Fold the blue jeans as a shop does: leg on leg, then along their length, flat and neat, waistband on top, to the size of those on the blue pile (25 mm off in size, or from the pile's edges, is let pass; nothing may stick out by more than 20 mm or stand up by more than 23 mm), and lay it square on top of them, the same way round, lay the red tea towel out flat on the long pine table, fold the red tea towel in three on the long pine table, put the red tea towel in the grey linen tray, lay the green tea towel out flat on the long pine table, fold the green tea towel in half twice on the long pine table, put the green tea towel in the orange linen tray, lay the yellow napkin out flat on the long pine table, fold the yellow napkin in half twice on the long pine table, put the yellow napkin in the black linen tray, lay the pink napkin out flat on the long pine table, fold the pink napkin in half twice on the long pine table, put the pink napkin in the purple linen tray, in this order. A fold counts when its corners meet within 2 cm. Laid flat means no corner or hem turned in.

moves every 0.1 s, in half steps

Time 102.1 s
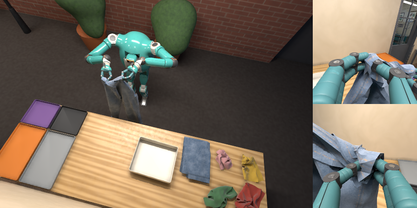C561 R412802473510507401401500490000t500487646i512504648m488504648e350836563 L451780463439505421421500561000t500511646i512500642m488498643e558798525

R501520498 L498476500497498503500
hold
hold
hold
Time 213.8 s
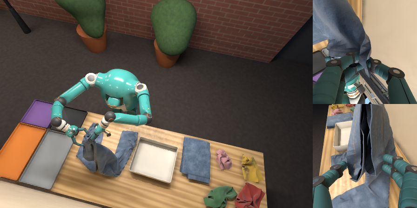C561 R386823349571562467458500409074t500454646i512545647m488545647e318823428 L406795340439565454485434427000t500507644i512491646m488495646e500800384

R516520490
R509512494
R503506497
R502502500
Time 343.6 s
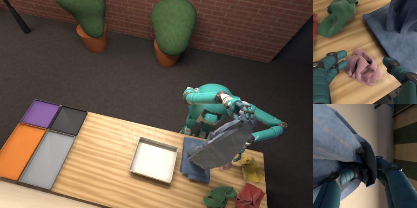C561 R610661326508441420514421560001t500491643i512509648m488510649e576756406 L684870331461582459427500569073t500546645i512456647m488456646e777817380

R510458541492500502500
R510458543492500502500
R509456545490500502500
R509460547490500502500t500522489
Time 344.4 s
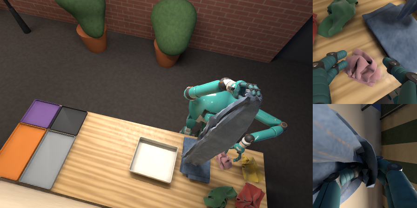C561 R614647346510433427516428568001t500491643i512509648m488510649e579750413 L684870331461582459427500569073t500546645i512456647m488456646e777817380

R512488549492500502500
R511490553492500502500
R513492554492500502500
R514494550492500502500
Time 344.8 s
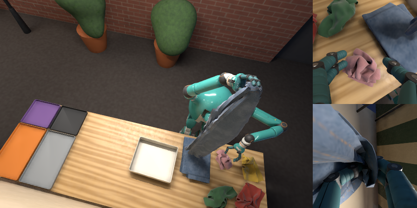C561 R617645357510430430517432571001t500492643i512509648m488510649e575750416 L684870331461582459427500569073t500546645i512456647m488456646e777817380

R514494542
R509496531496500501500
R507498521
R502498508
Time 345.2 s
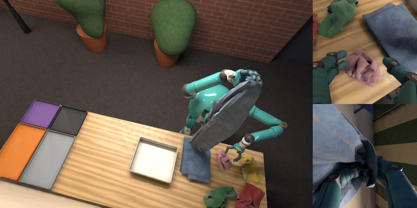C561 R619645363511429431517433572001t500492643i512509648m488510649e573749418 L684870331461582459427500569073t500546645i512456647m488456646e777817380

R499496502
hold
hold
hold
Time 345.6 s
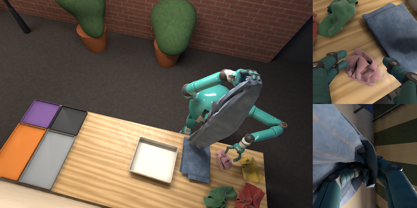C561 R619645363511429431517433572001t500492643i512509648m488510649e573749418 L684870331461582459427500569073t500546645i512456647m488456646e777817380

hold
hold
R500496502
hold
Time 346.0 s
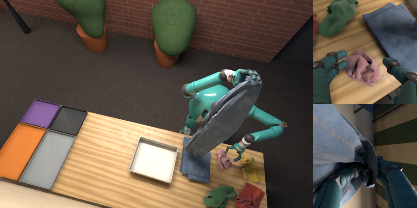C561 R619645363511429431517433572001t500492643i512509648m488510649e573749418 L684870331461582459427500569073t500546645i512456647m488456646e777817380

hold
hold
hold
hold
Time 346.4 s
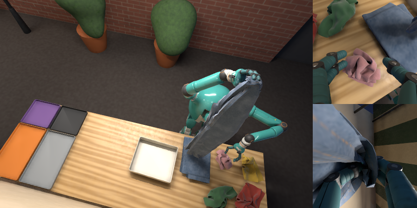C561 R619645363511429431517433572001t500492643i512509648m488510649e573749418 L684870331461582459427500569073t500546645i512456647m488456646e777817380

hold
hold
hold
hold
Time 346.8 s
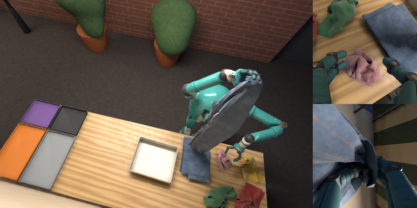C561 R619645363511429431517433572001t500492643i512509648m488510649e573749418 L684870331461582459427500569073t500546645i512456647m488456646e777817380

hold
hold
hold
hold
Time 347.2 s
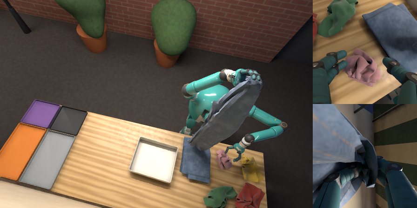C561 R619645363511429431517433572001t500492643i512509648m488510649e573749418 L684870331461582459427500569073t500546645i512456647m488456646e777817380

hold
hold
hold
hold
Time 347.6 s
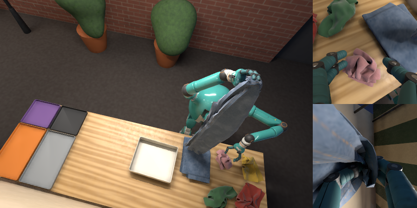C561 R619645363511429431517433572001t500492643i512509648m488510649e573749418 L684870331461582459427500569073t500546645i512456647m488456646e777817380

hold
hold
hold
hold
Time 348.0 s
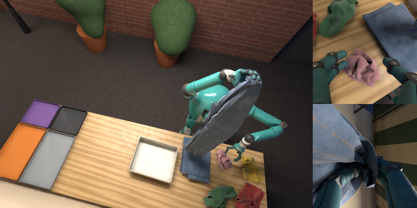C561 R619645363511429431517433572001t500492643i512509648m488510649e573749418 L684870331461582459427500569073t500546645i512456647m488456646e777817380

hold
hold
hold
hold
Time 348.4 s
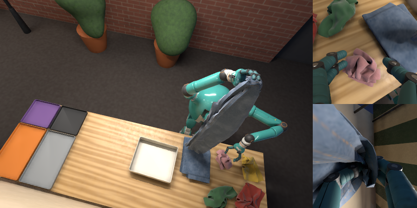C561 R619645363511429431517433572001t500492643i512509648m488510649e573749418 L684870331461582459427500569073t500546645i512456647m488456646e777817380

hold
hold
hold
hold
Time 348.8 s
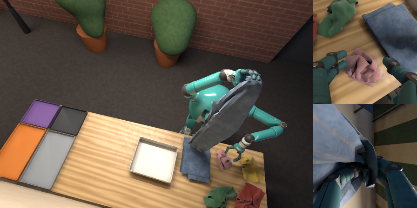C561 R619645363511429431517433572001t500492643i512509648m488510649e573749418 L684870331461582459427500569073t500546645i512456647m488456646e777817380

hold
hold
hold
hold
